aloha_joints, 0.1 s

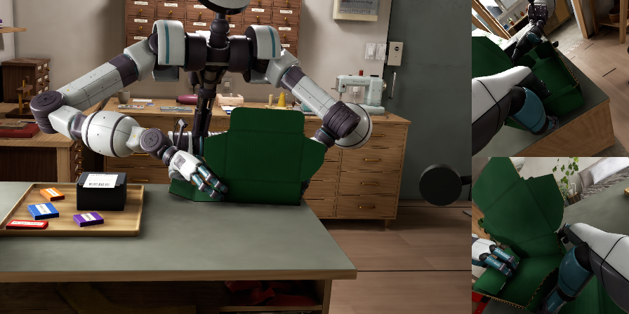R joints 62 59 -57 117 29 -22 106, 698 -106 896, 16 87 -47, 98 -19 0, 119, tips 21 -39 133, 30 156 135, 5 156 136. L joints 81 31 -47 84 89 -89 -61, 747 96 886, 0 0 -100, 20 98 0, 24, tips 21 -37 153, 30 -82 154, 6 -82 154. Torso joints 436. Base. Camera 2173 -510 1361, -93 27 -24, 27 96 6
[1.413, 0.541, -0.814, 1.470, 1.557, -1.550, -1.060, 0.20, 0.021, -0.037, 0.153, 0.030, -0.082, 0.154, 0.006, -0.082, 0.154, 1.090, 1.033, -0.998, 2.041, 0.510, -0.384, 1.845, 1.00, 0.021, -0.039, 0.133, 0.030, 0.156, 0.135, 0.005, 0.156, 0.136, 0.436, 0.000, 0.000, 0.000]

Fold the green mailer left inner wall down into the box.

[1.413, 0.541, -0.814, 1.469, 1.557, -1.549, -1.060, 0.18, 0.021, -0.039, 0.153, 0.030, -0.081, 0.154, 0.006, -0.081, 0.154, 1.047, 1.010, -0.954, 2.058, 0.454, -0.427, 1.880, 1.00, 0.022, -0.039, 0.134, 0.030, 0.156, 0.135, 0.006, 0.156, 0.136, 0.436, 0.000, 0.000, 0.000]
